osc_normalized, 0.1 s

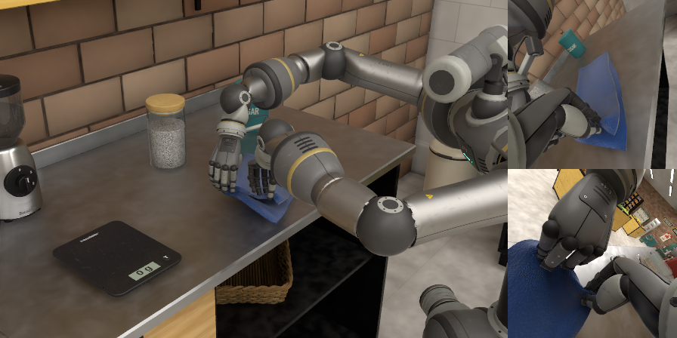R 762 -84 457, 5 -1 -100, 22 98 0, 2, tips 14 26 105, 18 40 105, 3 40 106, -11 39 103, -24 40 92. L 674 -62 457, 0 0 -100, -13 99 0, 0, tips 11 -31 106, 18 -44 106, 6 -45 106, -11 -40 103, -23 -40 92. Camera 794 1092 1093, -6 -89 -45, -100 7 1

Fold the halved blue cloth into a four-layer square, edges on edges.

[0.008, 0.021, -0.061, 0.031, -0.008, 0.013, 1.00, 0.000, 0.000, 0.000, 0.000, 0.000, 0.000, 0.000, 0.000, 0.000, 0.000, 0.000, 0.000, 0.000, 0.000, 0.000, 0.004, 0.022, -0.060, -0.019, -0.003, -0.001, 1.00, 0.000, 0.000, 0.000, 0.000, 0.000, 0.000, 0.000, 0.000, 0.000, 0.000, 0.000, 0.000, 0.000, 0.000, 0.000]
